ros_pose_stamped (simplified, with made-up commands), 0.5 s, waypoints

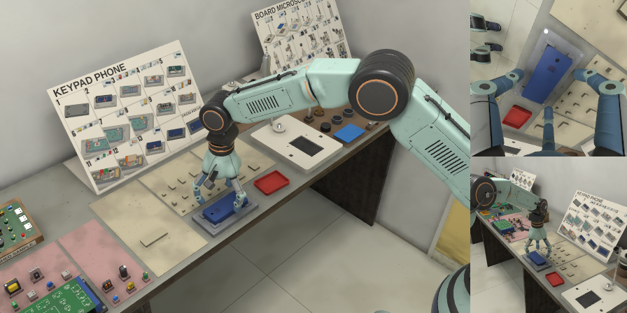R 579 34 54, 0 0 -100, 94 -33 0, 89, tips 0 -53 147, 46 27 147, -46 26 147. Camera 159 778 866, 36 -69 -63, -89 -46 0
pose: {position: {x: 0.5794, y: 0.0340, z: 0.0538}, orientation: {x: -0.816, y: -0.578, z: 0.000, w: 0.001}}
gripper: {position: 0.0894}
thumb: {thumb_x: 0.0000, thumb_y: -0.0526, thumb_z: 0.1471}
index: {index_x: 0.0455, index_y: 0.0265, index_z: 0.1467}
middle: {middle_x: -0.0458, middle_y: 0.0263, middle_z: 0.1471}

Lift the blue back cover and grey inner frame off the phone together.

pose: {position: {x: 0.5795, y: 0.0340, z: 0.0334}, orientation: {x: -0.814, y: -0.581, z: -0.002, w: 0.000}}
gripper: {position: 0.0869}
thumb: {thumb_x: 0.0000, thumb_y: -0.0515, thumb_z: 0.1464}
index: {index_x: 0.0446, index_y: 0.0256, index_z: 0.1468}
middle: {middle_x: -0.0443, middle_y: 0.0258, middle_z: 0.1464}
